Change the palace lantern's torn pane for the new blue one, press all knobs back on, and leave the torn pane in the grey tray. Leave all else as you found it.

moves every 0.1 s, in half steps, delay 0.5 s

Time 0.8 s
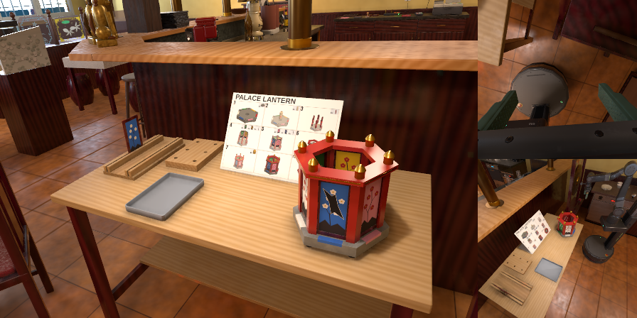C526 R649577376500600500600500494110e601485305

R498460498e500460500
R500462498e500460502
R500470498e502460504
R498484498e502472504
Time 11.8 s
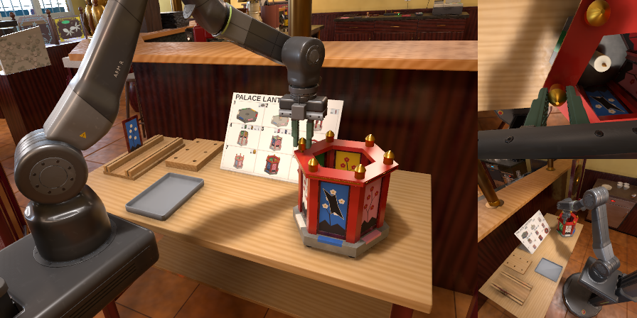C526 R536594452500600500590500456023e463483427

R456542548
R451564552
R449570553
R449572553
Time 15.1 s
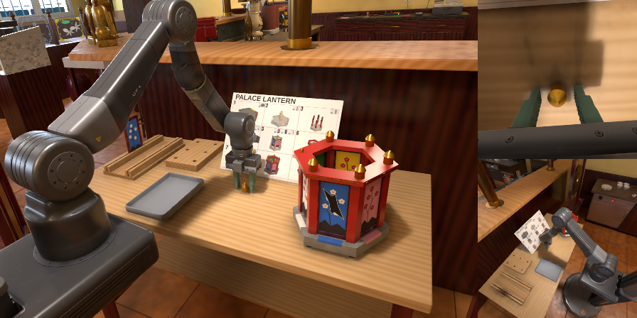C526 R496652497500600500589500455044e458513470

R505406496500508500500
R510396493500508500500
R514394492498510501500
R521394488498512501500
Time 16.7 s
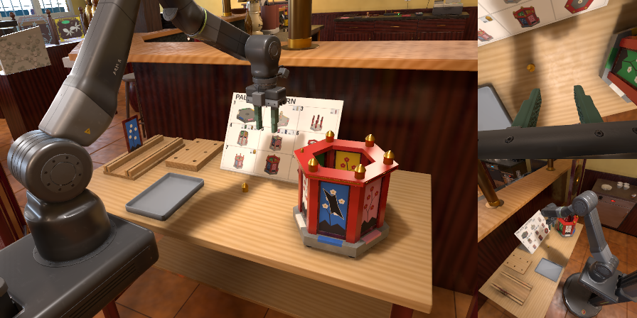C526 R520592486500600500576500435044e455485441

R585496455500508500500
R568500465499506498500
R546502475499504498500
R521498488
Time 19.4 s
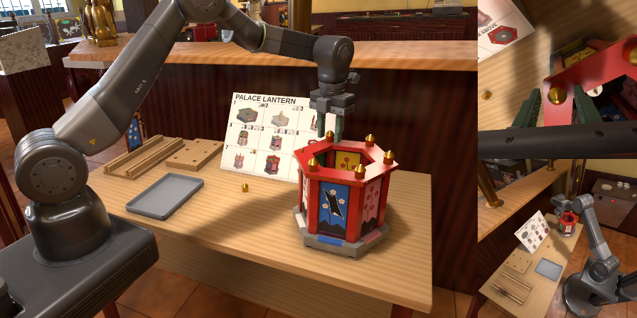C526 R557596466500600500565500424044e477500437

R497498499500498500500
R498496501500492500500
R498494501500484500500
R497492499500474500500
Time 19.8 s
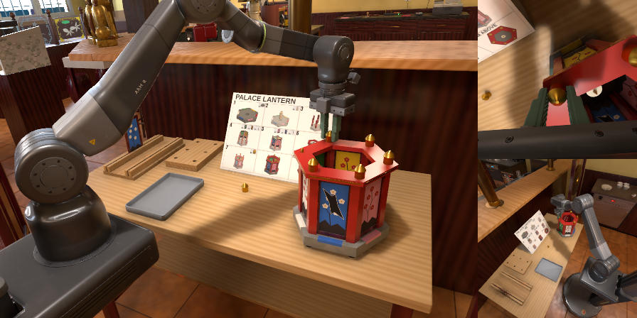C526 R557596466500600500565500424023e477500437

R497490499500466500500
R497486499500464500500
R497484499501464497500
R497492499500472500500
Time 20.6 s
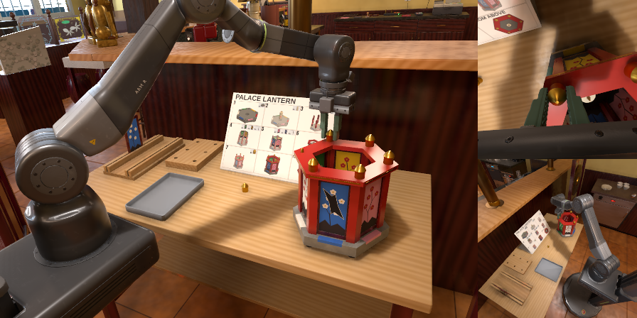C526 R557595466500600500581500442023e477500437

hold
R496476502
R495454502
R484450509
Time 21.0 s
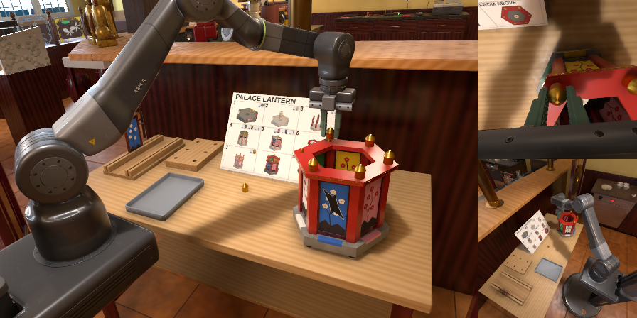C526 R557594466500600500589500455023e477500437

R471468519
R457506530
R444542536
R439562540
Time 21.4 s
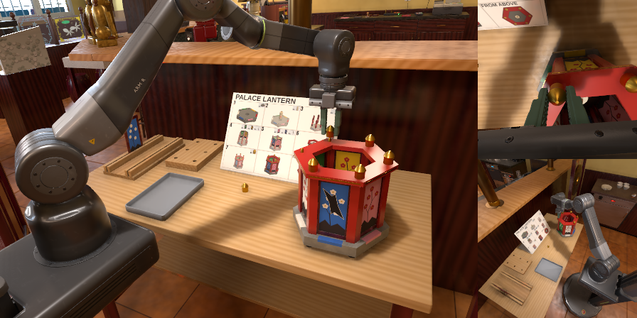C526 R557591467500600500589500455023e476499436

R437568541
R436570542
R436570542
R436572544
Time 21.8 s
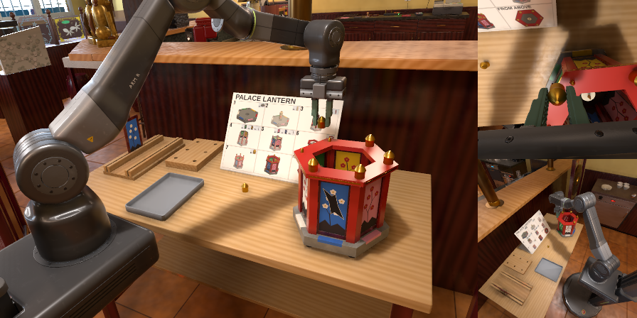C526 R551589471500600500589500455023e472495437

R436574544
R436572542
R436572542
R436572544
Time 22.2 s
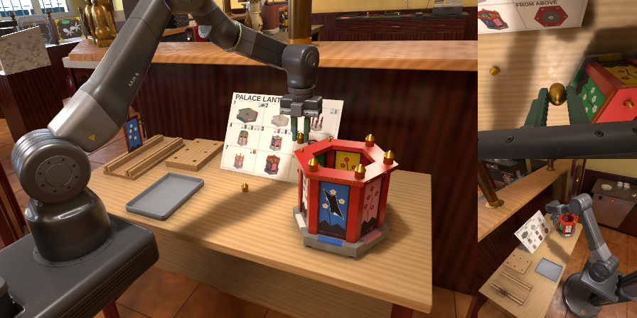C526 R536606482500600500589500455023e467496445

R439572545
R441574544
R444576541
R458578528
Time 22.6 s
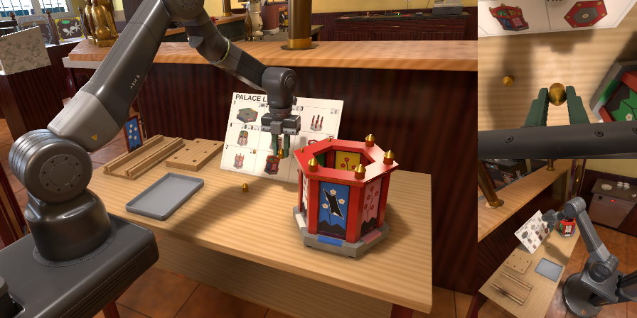C526 R524620490500600500589500455023e465500452

R474574516
R490556507
R496536502500500500521
R500516500
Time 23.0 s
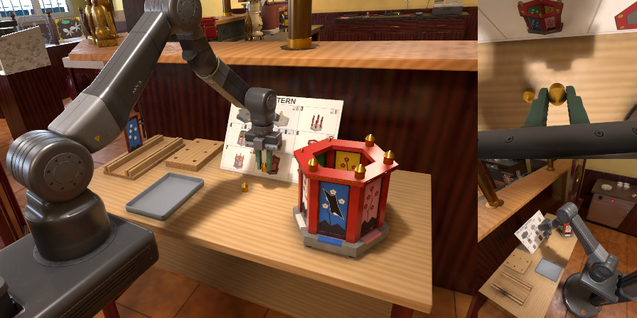C526 R511636500500600500589500455023e462507462

hold
R499498498
hold
hold
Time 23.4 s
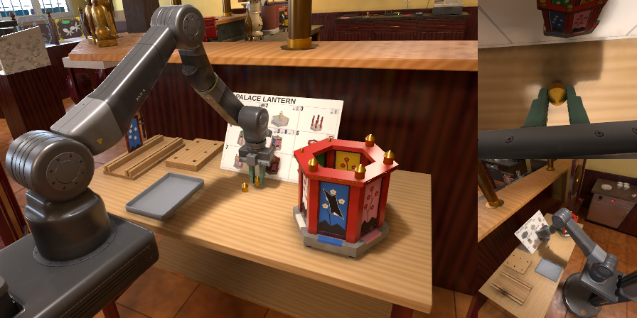C526 R507651503500600500589500455023e462518470

hold
hold
hold
hold
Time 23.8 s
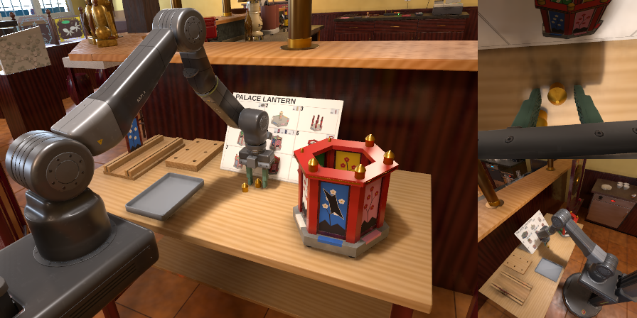C526 R507652503500600500589500455044e462519470

R501498497
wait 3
R499478498
R499452498
R499422498502502499500
R499402494500506500500
R501392488500510500500
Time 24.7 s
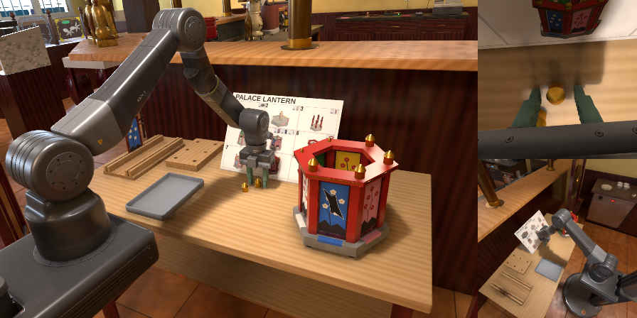C526 R507652503500600500589500455044e462519470

R503394483500510500500
R508396474500510500500
R513400466498510501500
R517404455498512501500
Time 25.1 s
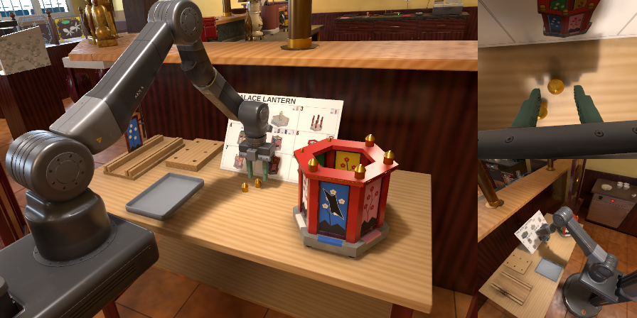C526 R507640503500600500589500454044e459508465

R519410445500512500500
R525420434500512500500
R529430423500512500500
R532442415500512500500
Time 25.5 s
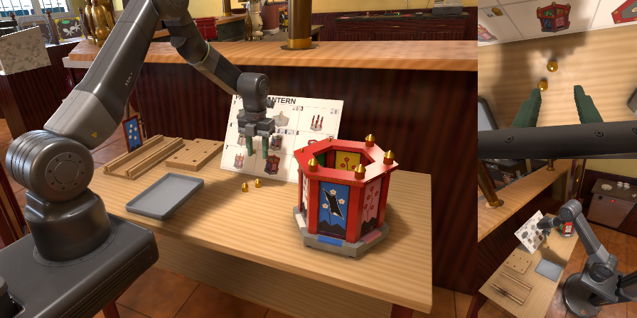C526 R509617498501600500585500447044e454494455

R534452410500512500500
R535464406498512501500
R535472401498510501500
R535480401500510500500
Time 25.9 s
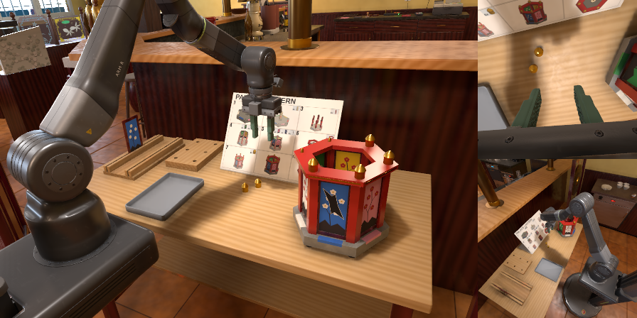C526 R513601488500600500581500441044e452486445

R537484400499510498500
R537490400497508499500
R537492400500508500500
R536492403500510500500
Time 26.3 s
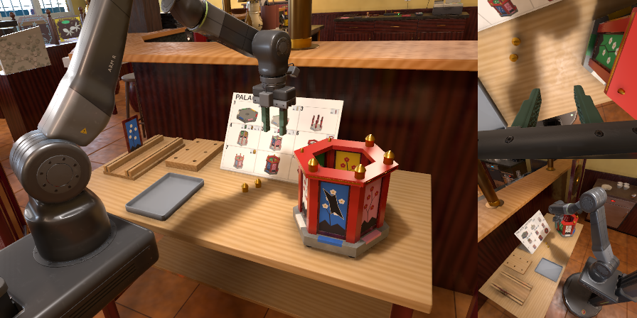C526 R522590466500600500574500433044e453479430

R533492407499510498500
R526494425
R517496449498504501500
R506496475
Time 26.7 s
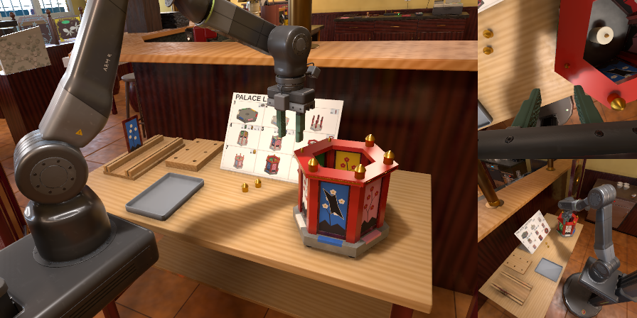C526 R530587445500600500570500428044e456477421

hold
R497498499
hold
hold
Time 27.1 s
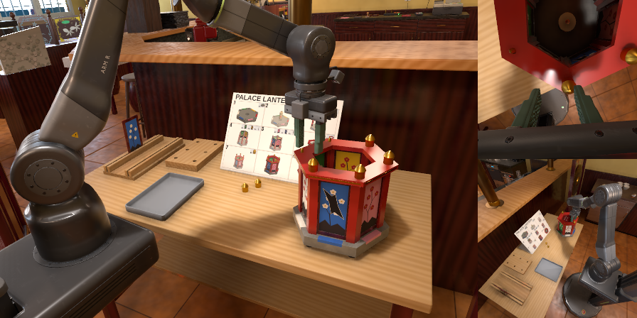C526 R537586427500600500566500425044e460477414

hold
hold
R496498502
hold
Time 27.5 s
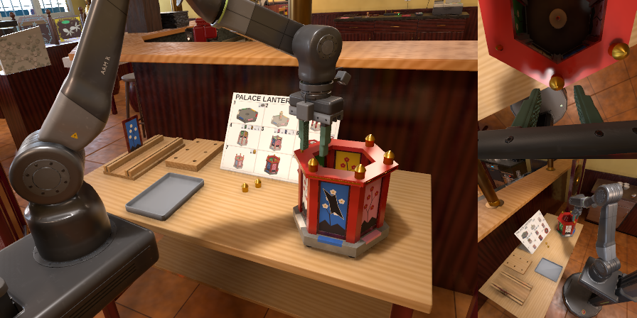C526 R538586425500600500565500424044e460478414

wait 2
R497520499
R498540501
R498548501
R498542501
R496524500501500497500
R496508500
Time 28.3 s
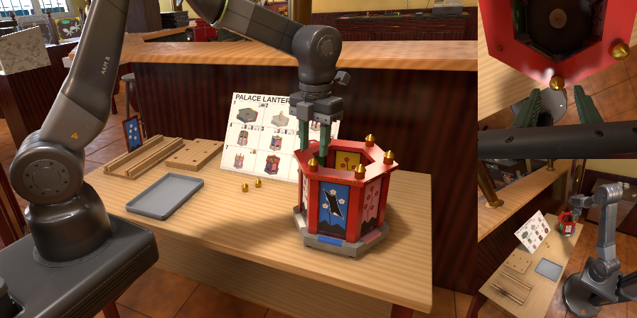C526 R538586426500600500565500424044e460478414

hold
R497498499500500500460
R497498499500500500460
R497498499500500500460
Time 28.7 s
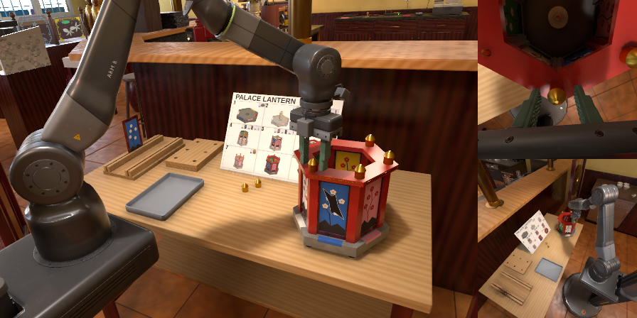C526 R538596426500600500565500424044e464481416

hold
R497498499500500500464
hold
hold
R497498499500492500500
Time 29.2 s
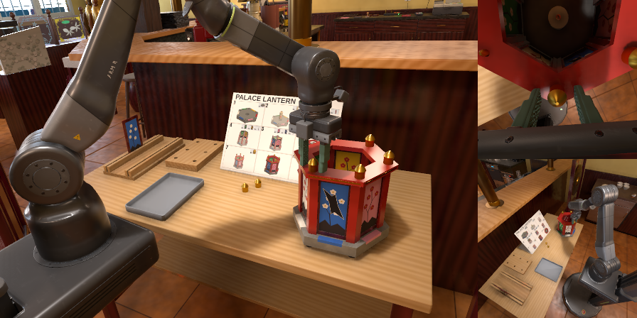C526 R538596426500600500565500424036e465481416

R497496499500484500500
R497494499500474500500
R497490499500466500500
R497486499500462500500
R497484499500464500500
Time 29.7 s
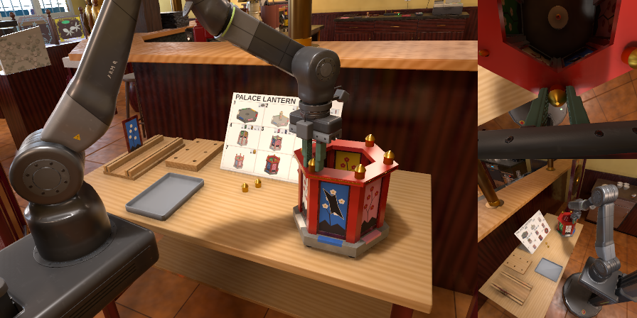C526 R538596426500600500565500424023e465481416

R497492499500472500500
R498496501500482500500
R497496499500490500500
hold
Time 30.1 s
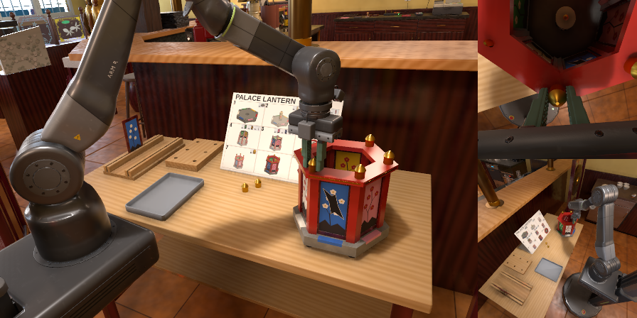C526 R538596426500600500577500436023e465481416

R497498499
hold
R496496502
R495476502
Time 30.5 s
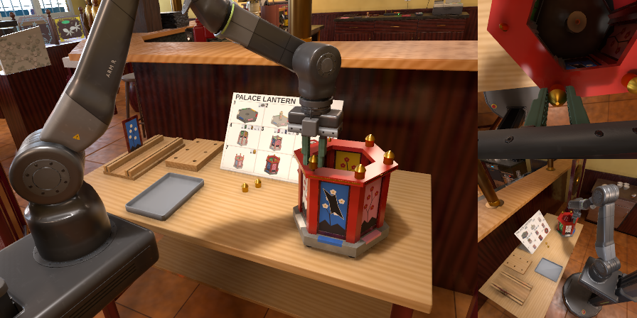C526 R538594426500600500589500455023e464480415

R493456508
R484456529
R474474555
R468502580
R461522594
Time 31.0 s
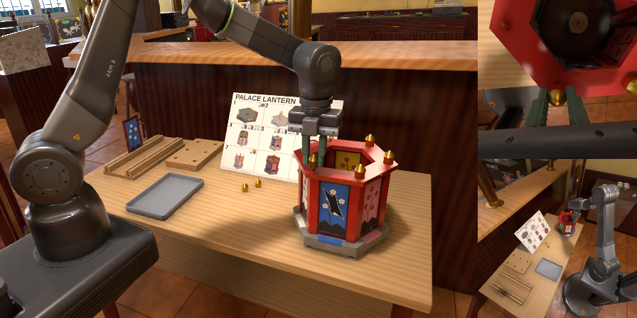C526 R538593426500600500590500455023e464480415

R457534600
R456536598
R456540597
R459546595
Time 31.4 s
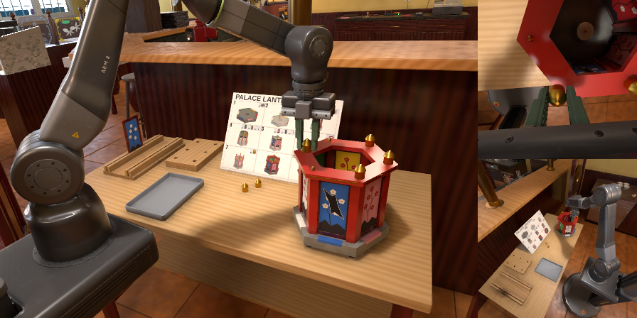C526 R534586434500600500590500455023e459477417

R461556590
R463564584
R466574576
R469582569
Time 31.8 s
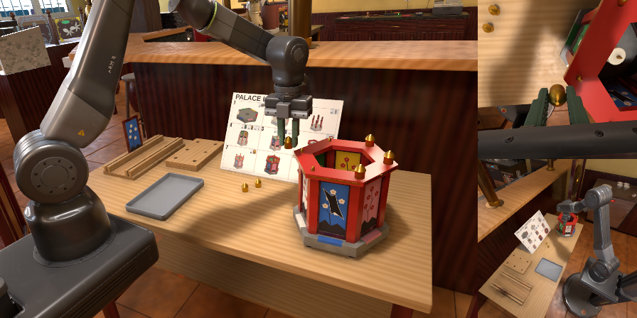C526 R526594455500600499590500455023e457479427

R473590558
R477596547
R482602534
R487604525
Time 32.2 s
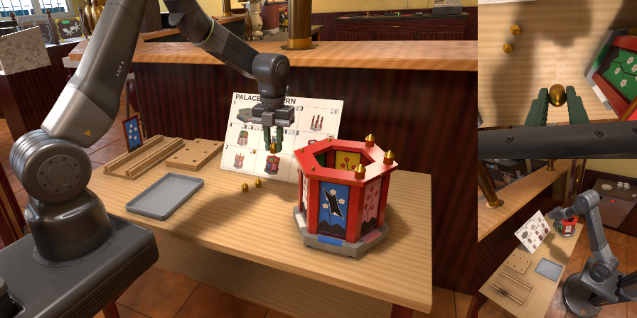C526 R517609477500600499590500455023e458488443

R491598515
R495590509
R496566502
R499540498502500499521
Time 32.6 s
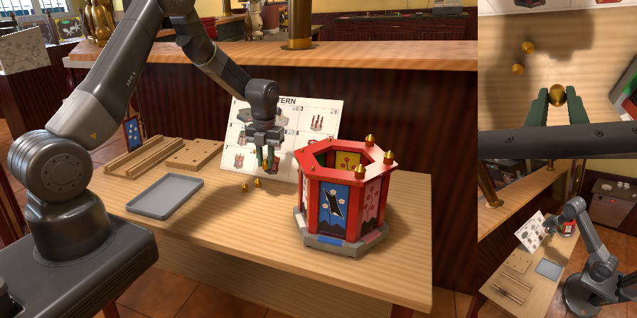C526 R513627487500600499590500455023e460497453

R499516498
hold
hold
hold
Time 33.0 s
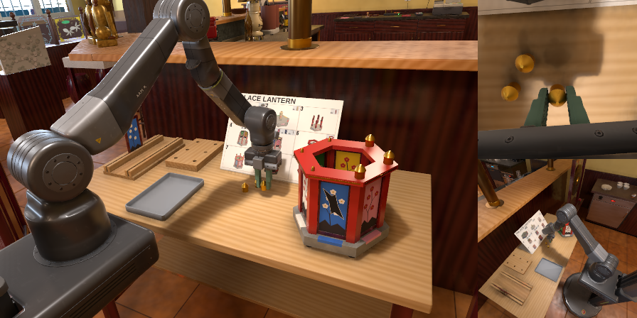C526 R511648490500600500590500455023e466512462

hold
hold
hold
R499476498
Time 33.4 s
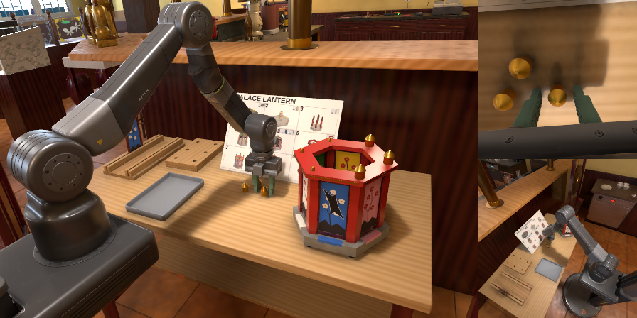C526 R511652490500600500590500455044e467515464

R500448500499502498500
R502418499499504498500
R503398497500508500500
R510388493500510500500
R517390490500510500500
R527394486498512501500
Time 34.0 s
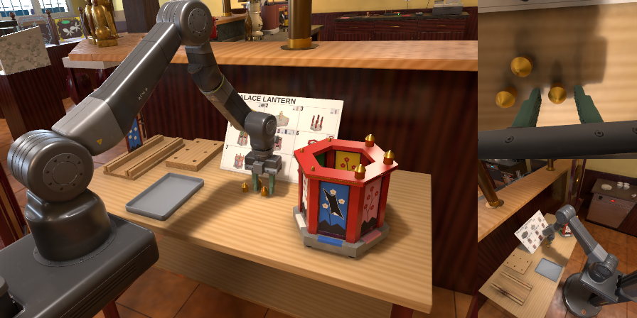C526 R512649490500600500589500455044e467514464

R533398481498512501500
R546404475500512500500
R557410470500514500500
R569420463500514500500
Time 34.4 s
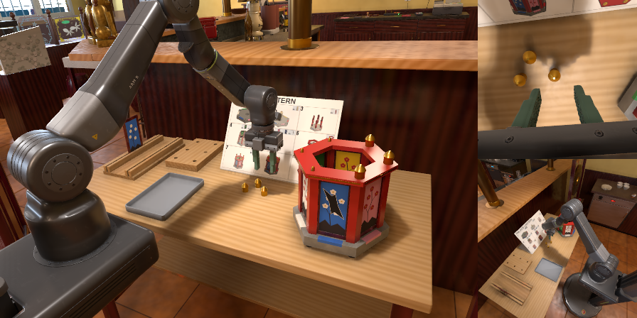C526 R513627489501600500587499450044e461501456

R578432459500512500500
R585446455500512500500
R590456456500512500500
R593466454500512500500
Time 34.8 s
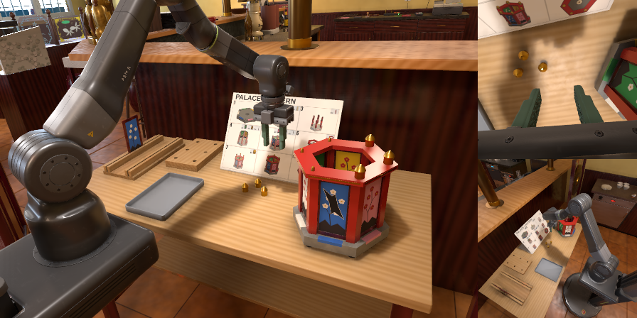C526 R522606485501600500582499442044e459491447

R596474450500512500500
R598482450500510500500
R598488450499510498500
R595490449499510498500
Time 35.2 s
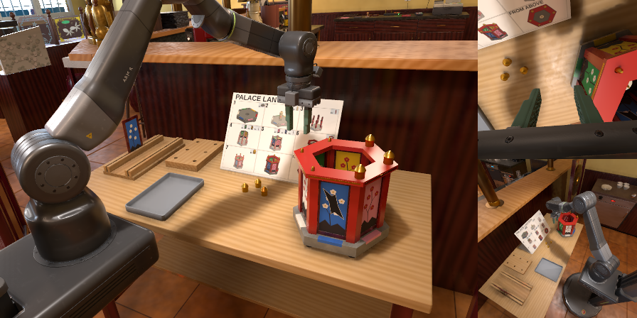C526 R542591475500600500575500434044e467492439

R592490450499510498500
R572494461500508500500
R549496473
R523496488501502497500
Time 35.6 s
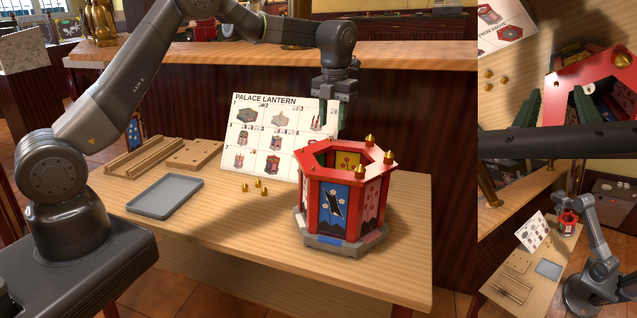C526 R564587464500600500569500428044e480502435

R505496496
hold
hold
R497520499
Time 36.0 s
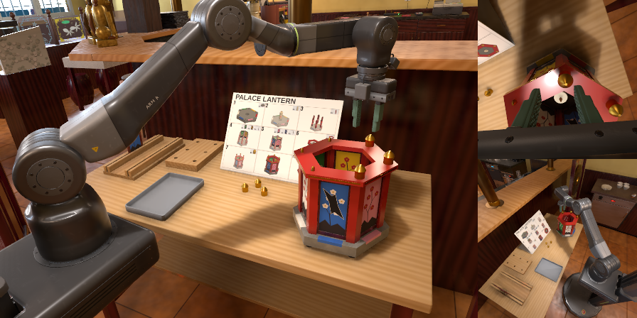C526 R579586456499600500565500424044e489513433

R496542500
R496550500
R496540500500500500500
R497522499
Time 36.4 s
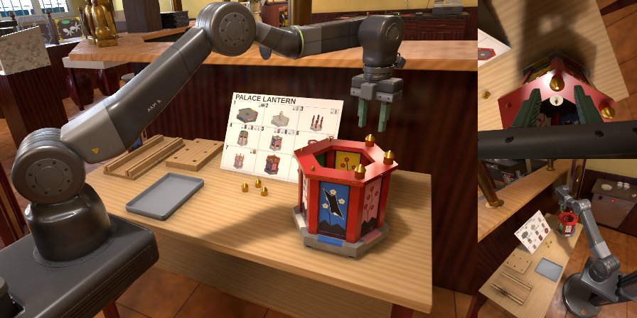C526 R581586455500600500565500424044e491516432

R497506499
hold
R496498500500500500460
R497498499500500500460
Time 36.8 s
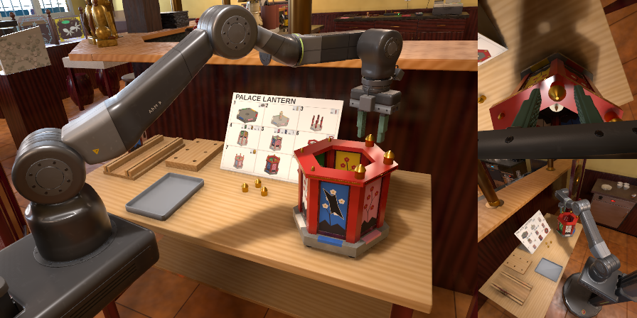C526 R581595455500600500565500424044e492518433

R497498499500500500460
R497498499500500500461
hold
hold
hold
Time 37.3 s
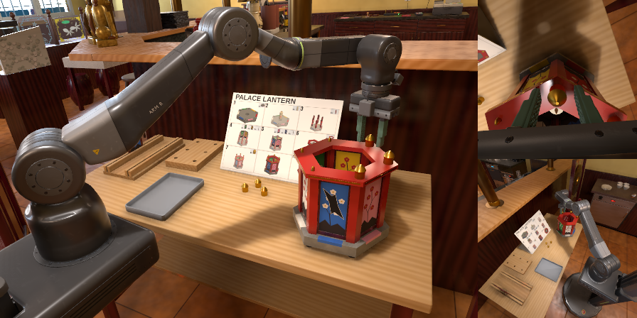C526 R581596455500600500565500424044e493519433

R496496500500492500500
R496496500500484500500
R497494499500474500500
R497490499500466500500
R497488499500462500500
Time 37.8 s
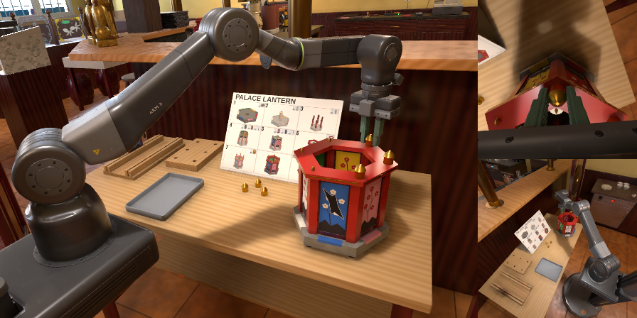C526 R581596455500600500565500424023e493519433

R496484500499464498500
R496486500500472500500
R496494500500480500500
hold
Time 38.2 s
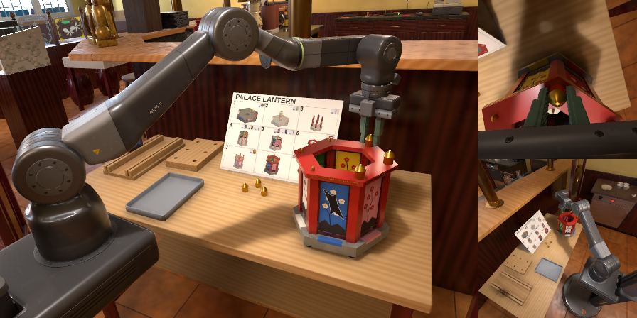C526 R581596455500600500575500433023e493519433

hold
R497498499
hold
R497494499
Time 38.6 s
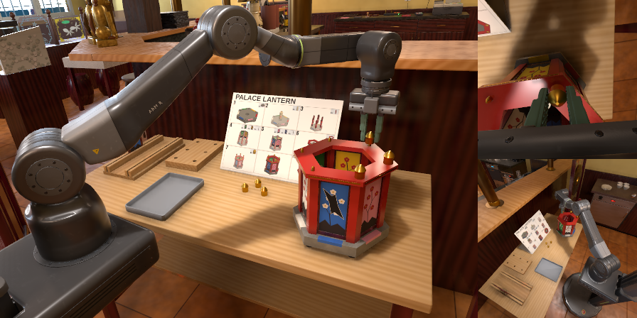C526 R581594455500600500588500453023e492518433

R496476500
R492456501
R477446512
R461450526
R437480541
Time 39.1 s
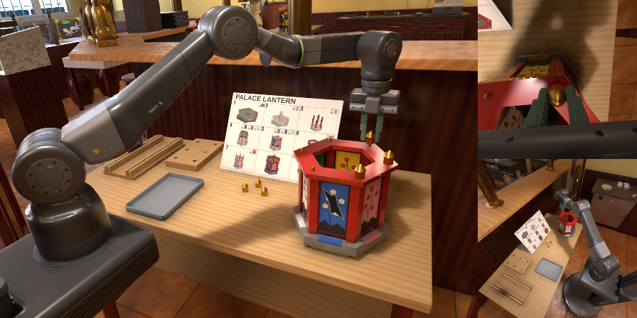C526 R581594455500600500589500455023e492518433

R422512550
R413530556
R415532555
R415534555
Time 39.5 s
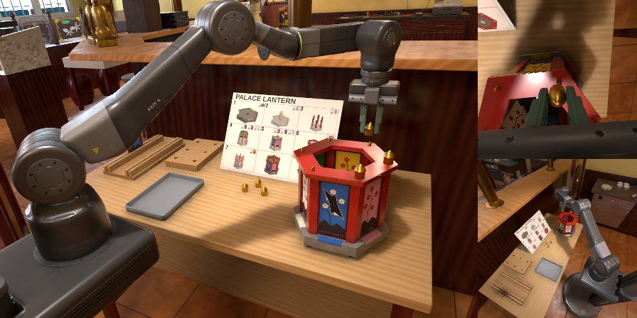C526 R578585457500600500589500455023e488512434

R415538555
R416546553
R422554550
R426562546
